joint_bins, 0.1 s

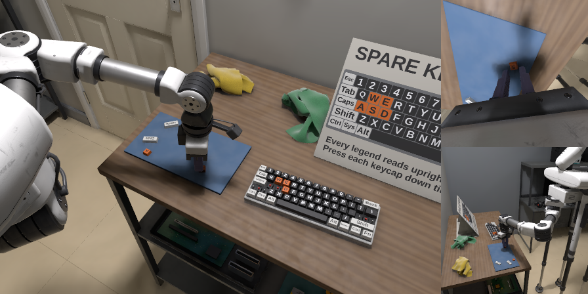R joints -52 93 99 129 93 84 -13, 598 -62 861, -3 6 -100, -90 -44 0, 22. Torso joints 649. Base. Camera 131 -406 1571, 56 34 -75, 46 -88 -5

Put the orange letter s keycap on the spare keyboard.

128 127 129 128 129 128 127 51 128 128 128 128
